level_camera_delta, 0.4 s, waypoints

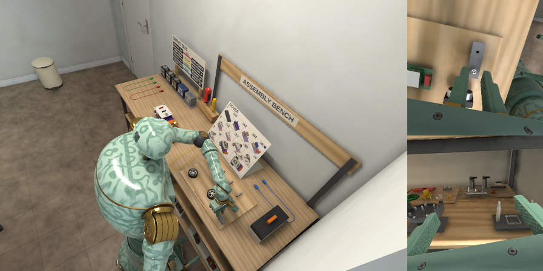R 56 1299 351, 82 7 56, 56 -19 -80, 110. L 189 1121 476, 8 99 -13, -84 -1 -54, 19. Base. Camera 2033, 7 74 67, 100 -9 0

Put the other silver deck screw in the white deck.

R500500500 L501525498501499499500 B500500500
